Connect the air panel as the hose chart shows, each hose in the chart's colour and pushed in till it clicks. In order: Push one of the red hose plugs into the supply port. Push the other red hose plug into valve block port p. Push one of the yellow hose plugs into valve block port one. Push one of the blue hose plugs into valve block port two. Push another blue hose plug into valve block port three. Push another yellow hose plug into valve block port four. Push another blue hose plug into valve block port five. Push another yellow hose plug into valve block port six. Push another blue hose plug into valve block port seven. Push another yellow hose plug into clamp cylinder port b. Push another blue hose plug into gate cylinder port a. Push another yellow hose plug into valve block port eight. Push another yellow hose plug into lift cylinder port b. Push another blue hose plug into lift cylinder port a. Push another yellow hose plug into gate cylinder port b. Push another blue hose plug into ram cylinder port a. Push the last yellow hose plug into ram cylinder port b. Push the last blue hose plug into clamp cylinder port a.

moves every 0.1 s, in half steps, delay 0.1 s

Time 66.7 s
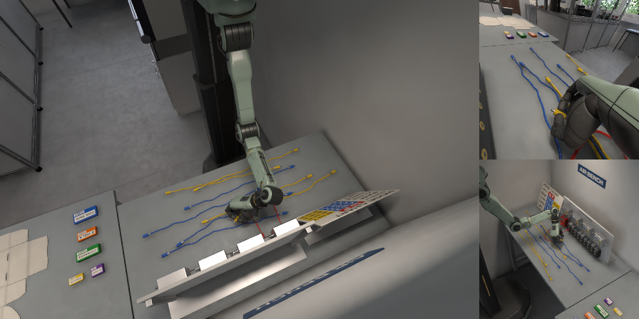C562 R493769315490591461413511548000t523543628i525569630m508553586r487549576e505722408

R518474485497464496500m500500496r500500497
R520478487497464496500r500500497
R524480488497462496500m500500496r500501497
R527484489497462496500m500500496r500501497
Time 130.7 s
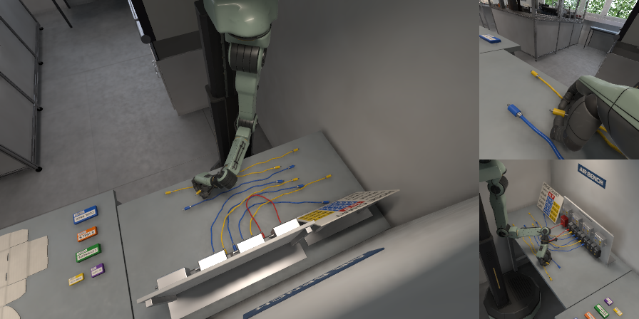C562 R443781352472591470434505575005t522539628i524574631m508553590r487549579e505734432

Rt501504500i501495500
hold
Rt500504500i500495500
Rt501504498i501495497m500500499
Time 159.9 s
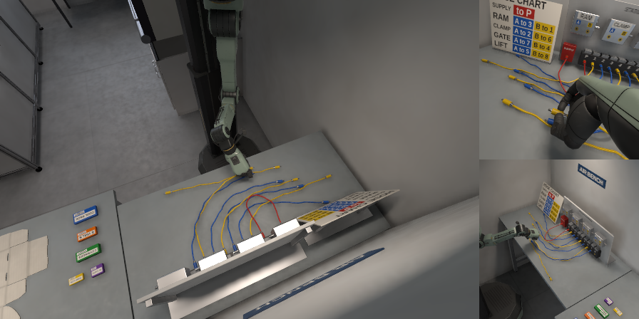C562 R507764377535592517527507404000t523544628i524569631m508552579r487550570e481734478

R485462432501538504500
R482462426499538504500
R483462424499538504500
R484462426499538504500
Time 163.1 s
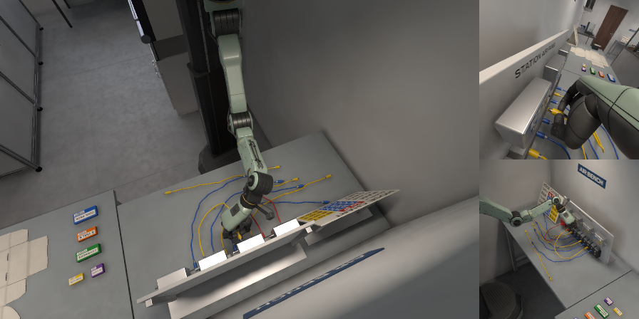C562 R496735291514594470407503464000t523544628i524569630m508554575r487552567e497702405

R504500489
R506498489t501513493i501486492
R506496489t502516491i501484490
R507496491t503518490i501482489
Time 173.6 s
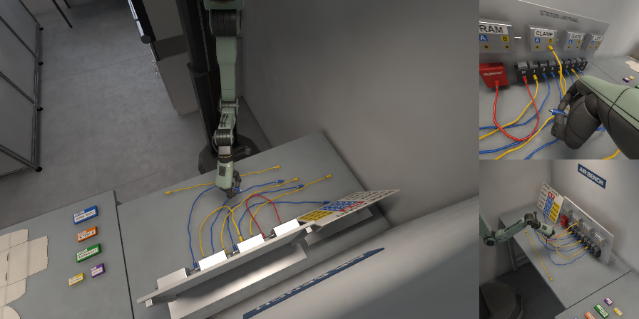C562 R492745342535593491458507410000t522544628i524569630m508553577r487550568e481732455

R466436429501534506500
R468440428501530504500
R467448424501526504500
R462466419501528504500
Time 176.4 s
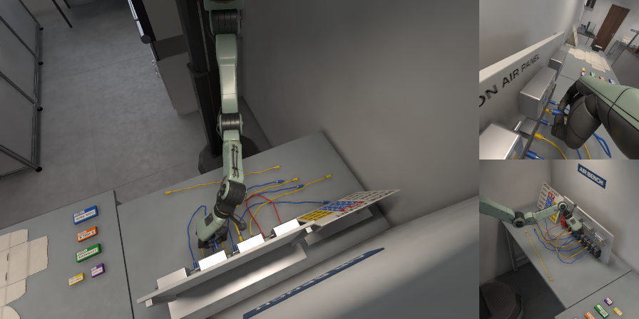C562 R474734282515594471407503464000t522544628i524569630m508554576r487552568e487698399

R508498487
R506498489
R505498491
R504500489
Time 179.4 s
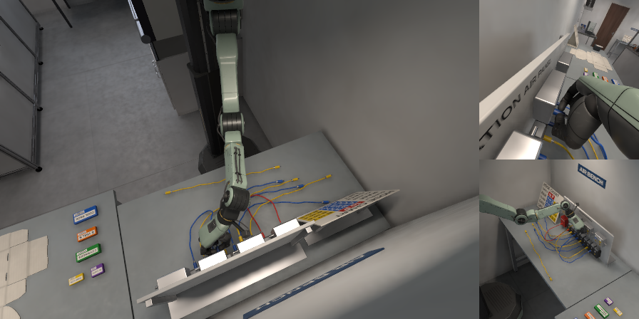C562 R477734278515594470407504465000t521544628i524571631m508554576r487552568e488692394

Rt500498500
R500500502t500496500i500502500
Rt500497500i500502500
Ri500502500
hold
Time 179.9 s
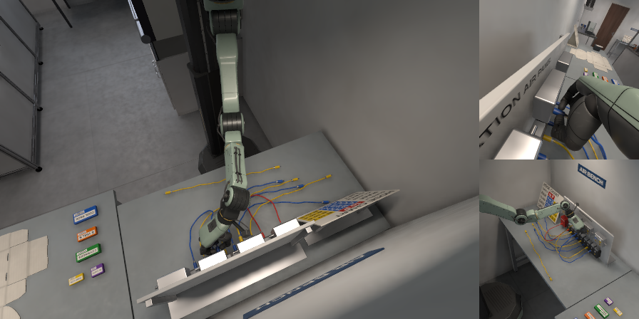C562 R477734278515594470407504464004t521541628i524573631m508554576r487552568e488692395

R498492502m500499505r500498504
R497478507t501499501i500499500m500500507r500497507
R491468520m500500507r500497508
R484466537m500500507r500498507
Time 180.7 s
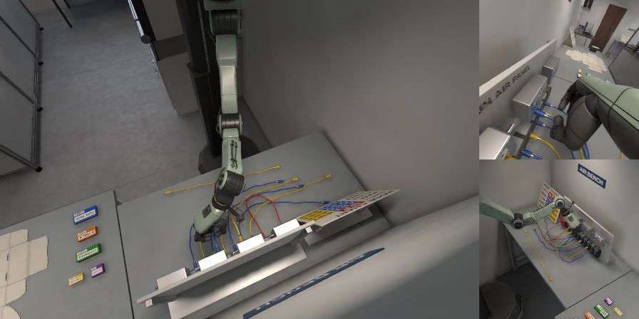C562 R471725290515594469406503466005t522539628i524574631m508553588r487548578e485702402

R437514586500526500500
R439522583500534500500
R439528581500536500500
R437530584500536500500
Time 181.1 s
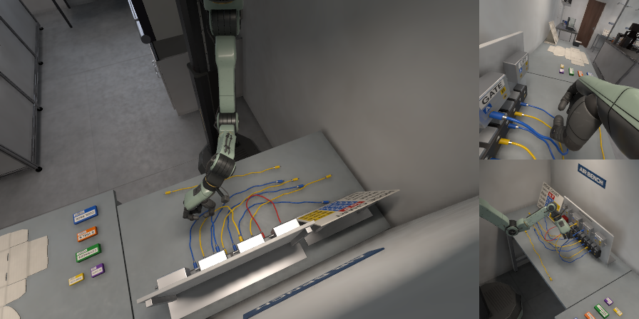C562 R458727309509593466401503484004t522539628i524574631m508553589r487548579e482713414

R435530584498536500500
R435530584498534502500
R435532586500534502500
R435532586500534500500
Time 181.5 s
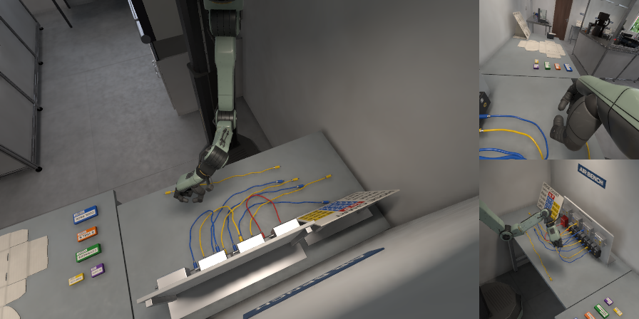C562 R443733327500593463401503510004t522539628i524574631m508553589r487548579e479720426

R435532584500534500500
R435530584500534502500
R433530586500534502500
R433532586500534500500
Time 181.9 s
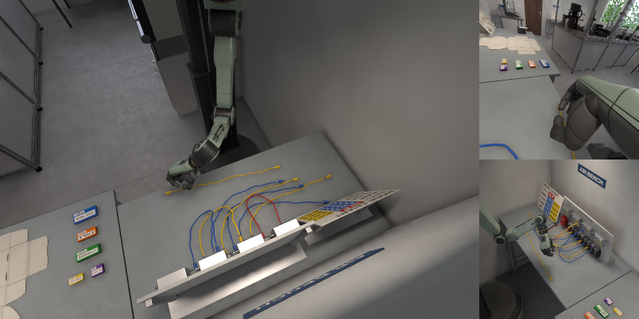C562 R429740346490592463406504534004t522539628i524574631m508553589r487548579e476726436

R450524565500526500500
R477512530
R495504505500504502500
hold
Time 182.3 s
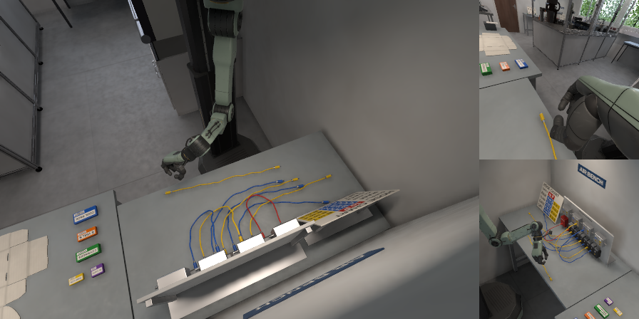C562 R418745359484592464413505550004t522540628i524574631m508553589r487548579e474728444

hold
B503500499
B511500495
B522500490
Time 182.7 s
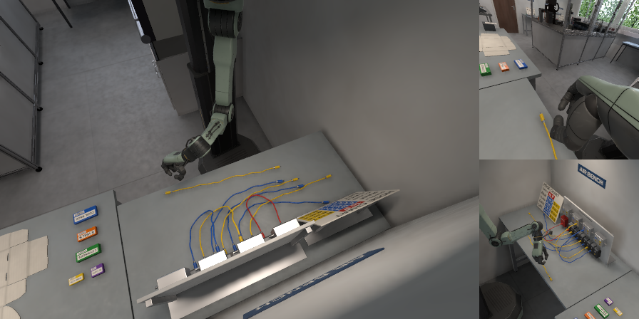C562 R418745359483592464414504551004t522540628i524574631m508553589r487548579e474728443

B533500485
B542499481
B549499477
R500500500 B554499477
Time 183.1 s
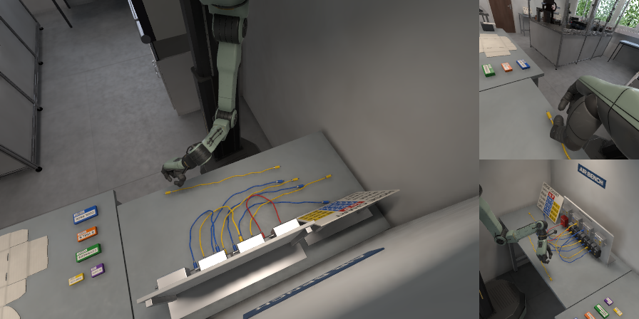C562 R420745349482592465416504554004t522540628i524574631m508553589r487548579e479728431

B556499476
B555499475
B552499476
B546499479
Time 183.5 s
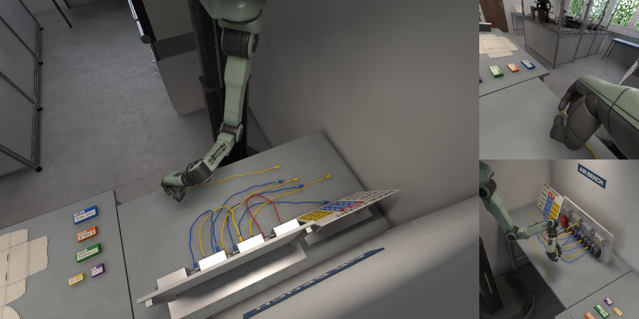C562 R421745332479592467420504560004t522540628i524574631m508553589r487548579e486728410

B538499483
B528499489
B517500494
hold
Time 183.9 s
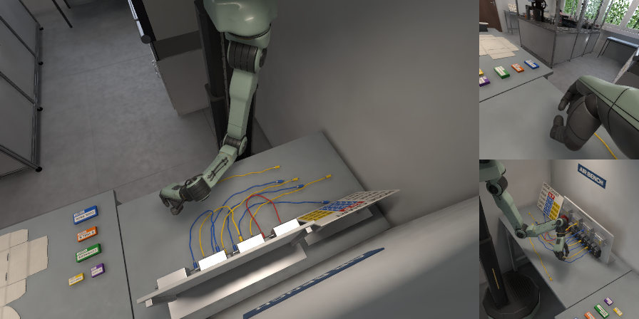C562 R421745320477592468424504565004t522540628i524574631m508553589r487548579e490728394

hold
R485520533498510500500 B500500500
R471542560498518500500
R468550566500520500500
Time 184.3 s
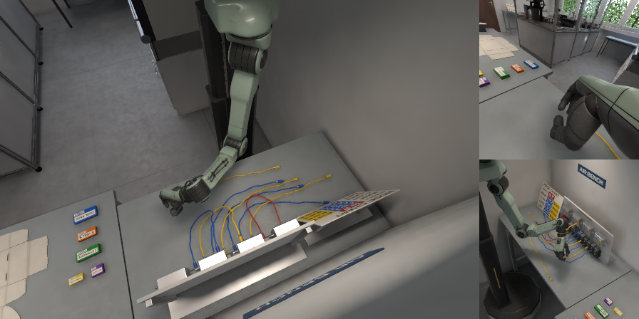C562 R420747322476592468426504567004t522540628i524574631m508553589r487548579e491729394

R469550568500522500500
R469550568498524500500
R468552566498526500500
R473552559500522500500
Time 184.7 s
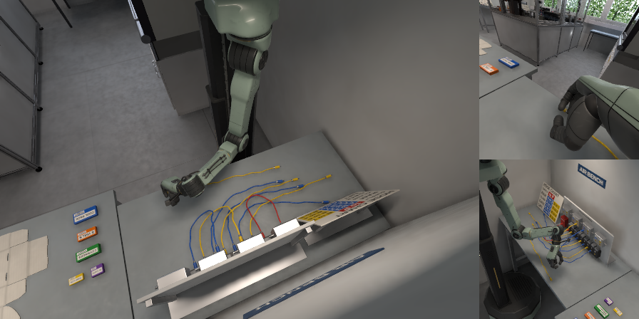C562 R412758337471591472438505579004t522540628i524574631m508553589r487548579e491731403

R478548548500518502500
R482552539500516502500
R487552531500514500500
R493532517500508500500
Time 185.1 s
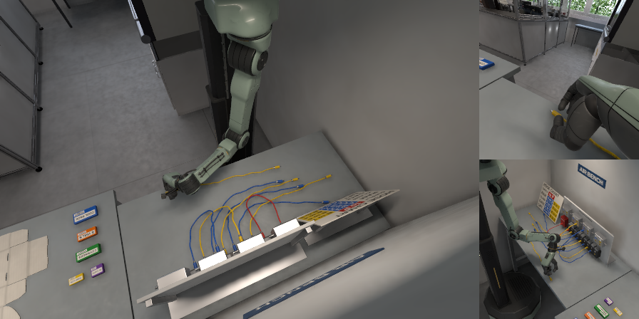C562 R407770349467591476451505587004t522539628i524574631m508553589r487548579e492732408

hold
hold
hold
hold
hold
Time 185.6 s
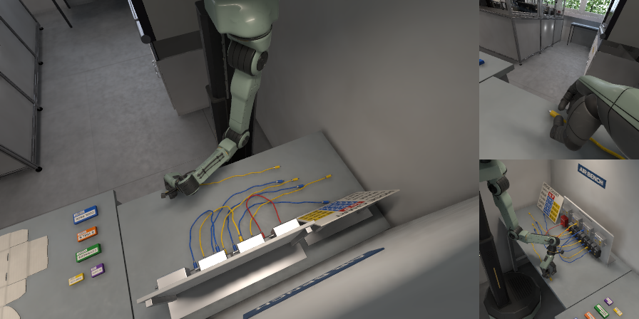C562 R406774351466591477454505588004t522540628i524574631m508553589r487548579e492732408

R500496500
hold
hold
hold
R491514506500498500500
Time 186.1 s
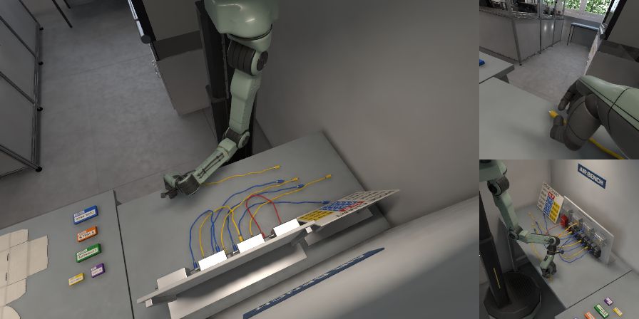C562 R406773351466591477454505589004t522540628i524574631m508553589r487548579e492732408

R483528509500496500500
R487532508500496500500
R496526503
R502518500
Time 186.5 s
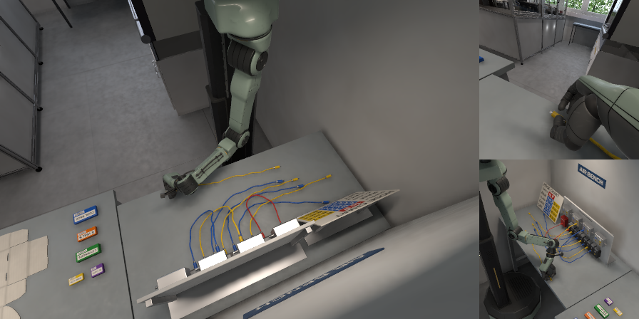C562 R404778352467591476452505587004t522539628i524574631m508553589r487548579e492732409

R502512500
R500508500
hold
hold
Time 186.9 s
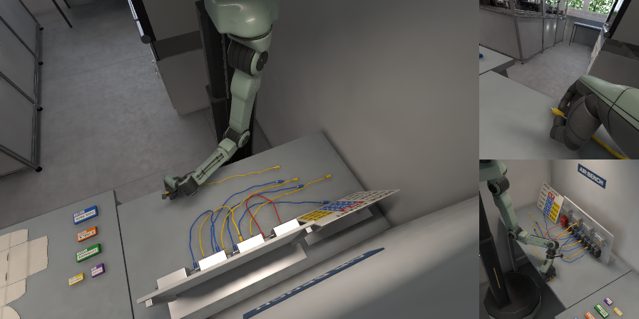C562 R404781352467591476452505587004t522539628i524574631m508553589r487548579e492732409

Rt500501500i500498500
Rt500504500i500495500
hold
Rt500500501i500498500
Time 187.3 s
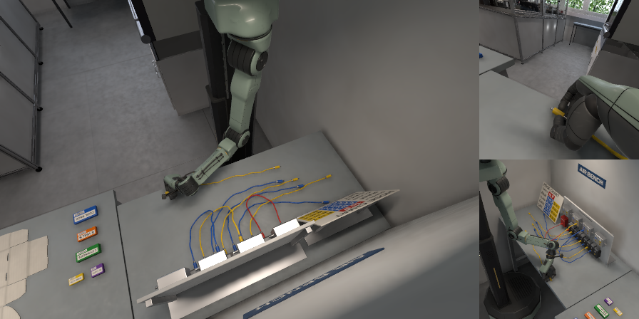C562 R404781352467591476452505587003t522540628i524572631m508553589r487548579e492732409

Rt501506497i501493496m500500498r500500499
Rt502515492i503485491m500500496r500500497
R500496500500498500500t503522487i504480487r500500496
R500474500500488498500m500500496
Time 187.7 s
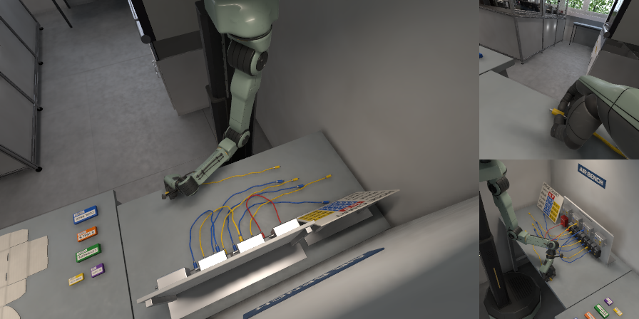C562 R404781352467591476452505587000t522543628i525568630m508553588r487548578e492732409

R499450494498478498500t502518491i503484491m500500496r500500497
R499438472498472498500t502513494i502487493m500500496r500500497
R502440449497466496500t501509496i500491495m500500496r500500497
R503458435497464496500m500500496r500501497
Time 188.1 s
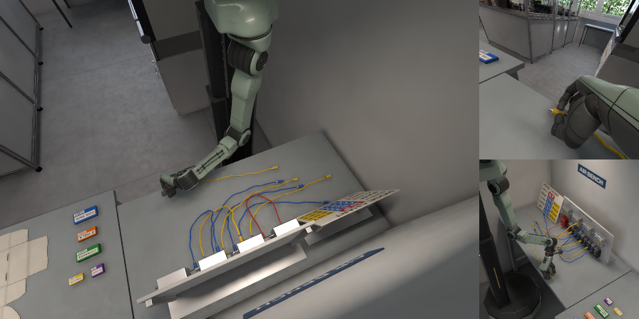C562 R404772349472591471440507579000t522544628i526569630m508553582r487548574e493733411

R503474431497464496500t502510495i501490494r500501497
R505482422497464496500m500500497r500501497
R510484415497462496500t502512494i502488493m500501497r500501497
R516484416495462497500t502510495i502490495r500501497
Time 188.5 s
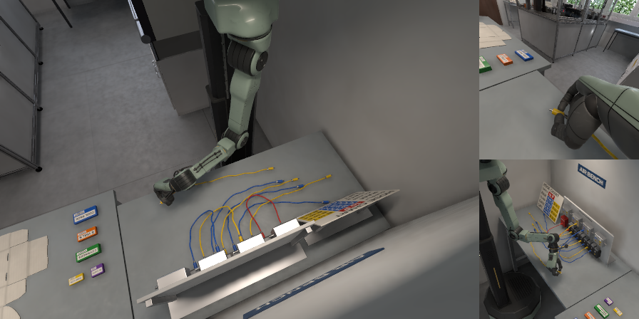C562 R405765333484592463420510560000t522544628i524569630m508553578r487549570e490732406

R519484420495464497500t502512494i502488493m500501498r500501498
R523484421497464496500t502514493i503486492r500502499
R528482422497462496500t503516491i504484490
R530484426495462495500t503518489i504482488
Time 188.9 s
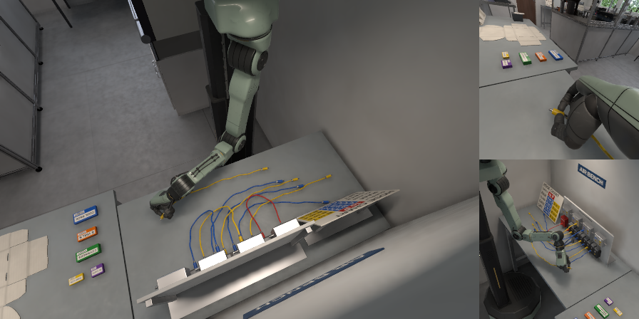C562 R410761315497591459407513535000t522544628i524569630m508554576r487551568e487730400

R533486428495462495500t504520488i505480487
R538488425497464496500
R542490422495464497500t504522488i505479487
R547496427495464495500
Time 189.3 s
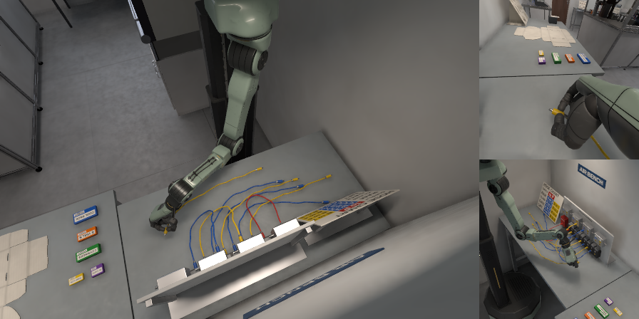C562 R418758298512590459402516507000t522544628i524569630m508554575r487552567e485728394

R548504433497464494500
R548514433497464496500
R548526433497464496500
R538536435495466497500
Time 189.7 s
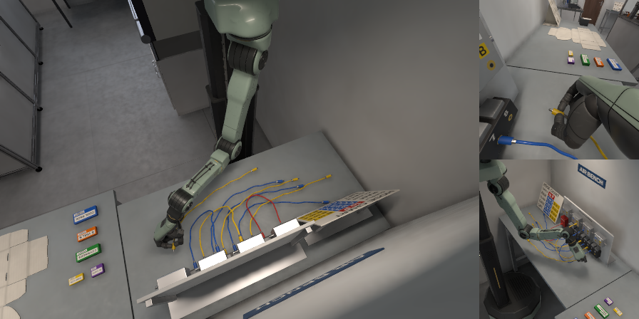C562 R429759282526589463404519479000t522544628i524569631m508554575r487552567e483725387

R525540445495470497500
R513524469497482496500
R503508491
hold
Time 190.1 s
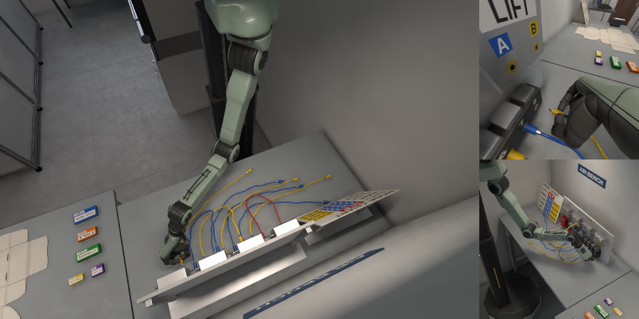C562 R436766271535588468411521459000t522544628i524569631m508554575r487552567e481722381

Rt503518489i504482488r500500499
Rt503514492i503485491m500501498r499501498
R500500500t502510495i502489494
R505506491m500500499
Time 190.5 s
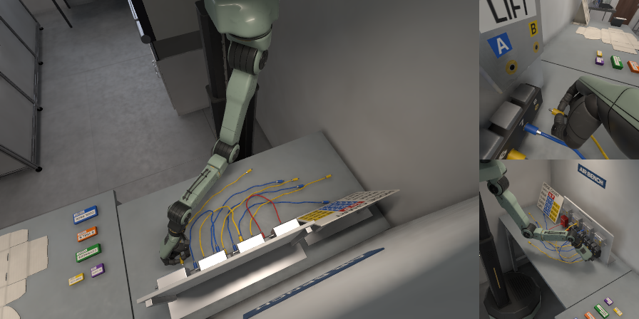C562 R436766271536588467411521459000t522544628i525569631m508554575r486552567e481722381

R512518474m500500501r500500501
R515520467
R512512474t502511494m500500501
R507504483t502513493i503487492r500499501
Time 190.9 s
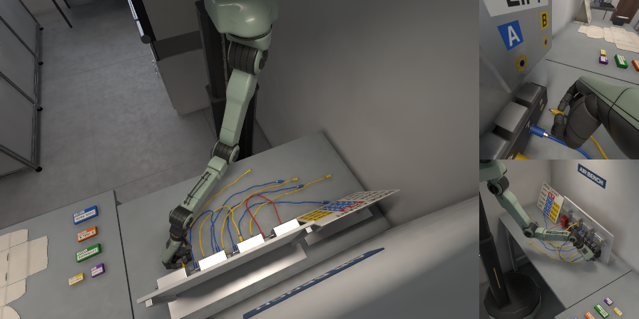C562 R438769267536588468411521459000t522544629i524569631m508555575r486553567e481720378

R506500487r500499500
R506498489t502510495i502490494
R506498489
R506496489t502512494i501488493
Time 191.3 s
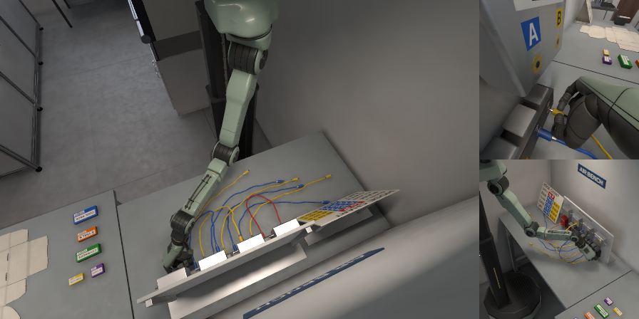C562 R439770264536588468411521459000t522544628i526568631m508555575r486552567e481719376

R504494489t503515492i502486491
R506490489498500500500t504517491i503483490
R509486490t505519489i504482488
R509486490t506521488i505480487
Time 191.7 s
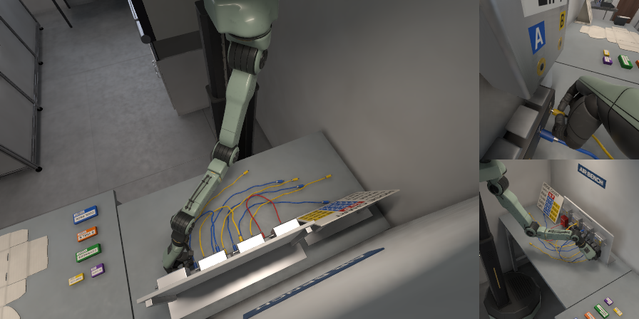C562 R439769263536588467411521459000t521544628i524569631m508555575r486552567e481719375

Rt505521487i504478485
hold
hold
R510488486
R515486481
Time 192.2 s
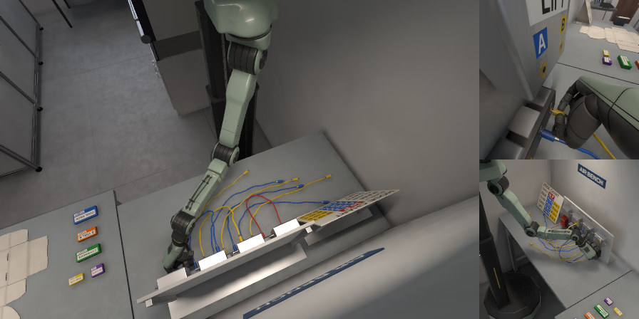C562 R440768263536588467411521460000t521545628i524569631m508555575r486552567e481719375

R517486479
R518488477
R517488479
R513486484
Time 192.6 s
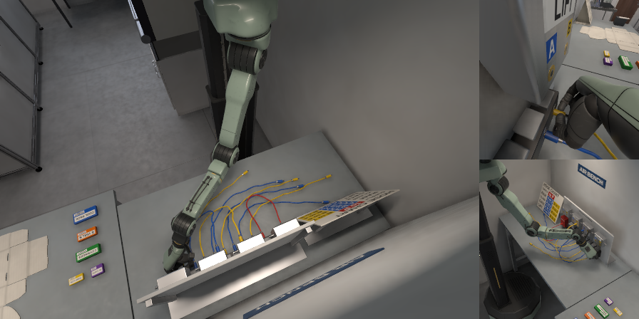C562 R440768261535588468411521460000t520545628i524569632m508555575r486552567e481718374

R509488490
R504490497
R500492502
R499492504
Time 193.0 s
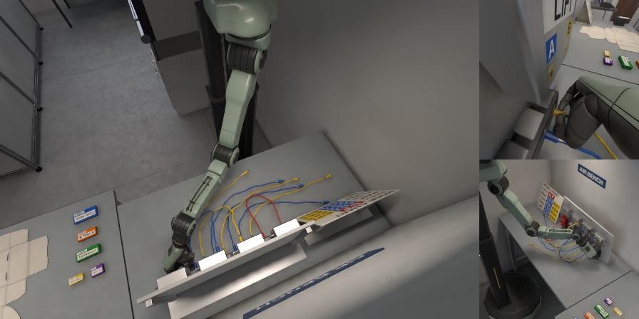C562 R440768261535588467411521460000t520545628i524570632m508555575r486552567e481718374

hold
hold
R499492504t503516491i503482489
Rt501506497i501494497
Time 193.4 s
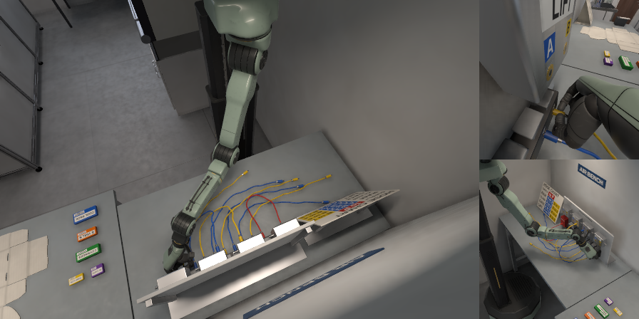C562 R440768261536588467411521459000t521545628i524569632m508555575r486552567e481718375

Rt499500500i499500500
Rt499499500i499500500
R500494502t500499499i500501499
R502500502t500498499i500501499
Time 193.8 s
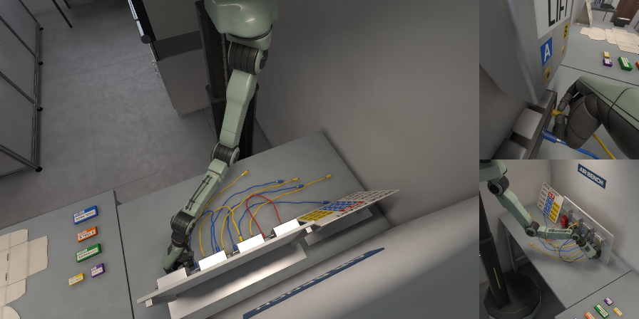C562 R440767262535587467411521459000t520544629i524571633m508555575r486552567e481718375

Rt500496500i499503499
Rt500495500i499505499
Rt500497500i499504499m500499503r500499502
R500498500t501499500i500501499m500499507r501498507
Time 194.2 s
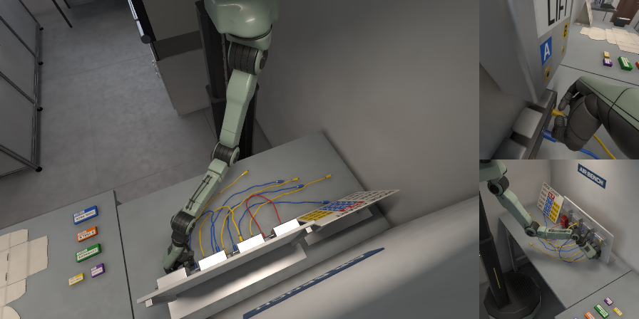C562 R440767262536587467411521459005t520540628i524575631m508555575r486552567e481719375

R498496500r501497509
R495486505i500498500m500500507r501497508
R490476512m500500507r500499506
R484470525t501499501i500499500m500499506
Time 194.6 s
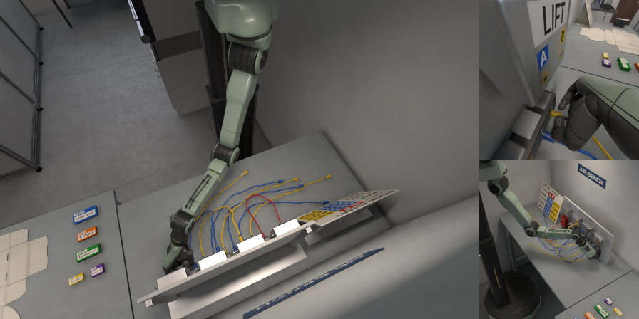C562 R439765263535587467411521459005t521540628i524574631m508553583r487548576e481719375

R478468540t501499500m500500503r500501502
R477468557m500500502r500500501
R479466570500498500500m500500502r500500501
R495454578500492502500
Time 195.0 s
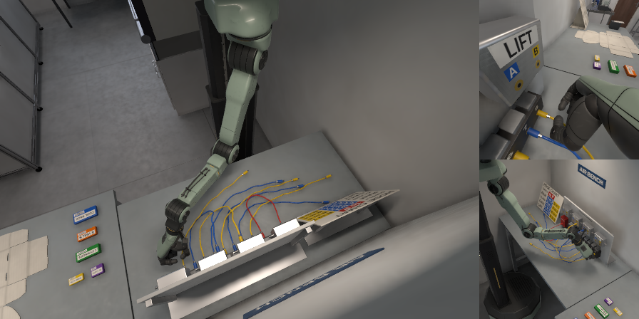C562 R435758273535587467411520459005t522539628i524574631m508553588r487548579e480721381

R512442581501486504500
R522440584499482504500
R528444584498482502500
R529450586500482502500
